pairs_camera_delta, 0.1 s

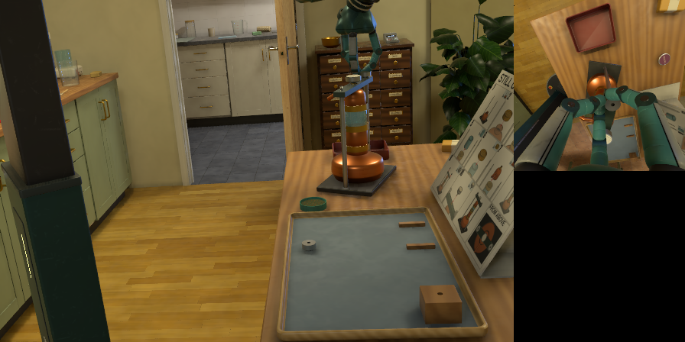R 248 -247 1449, 9 94 32, 63 20 -75, 3, tips 0 3 149, 17 10 150, -6 4 152. Base. Camera 484, -9 -95 -30

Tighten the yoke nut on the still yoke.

position x=+2 y=+2 z=-8 rotation rx=-0.7 ry=+1.4 rz=+0.3 grip=+37 thumb thumb_x=+0 thumb_y=+26 thumb_z=-22 index index_x=-34 index_y=-20 index_z=-27 middle middle_x=+37 middle_y=-21 middle_z=-40 | base forward=+0 left=+0 turn_left=+0.0
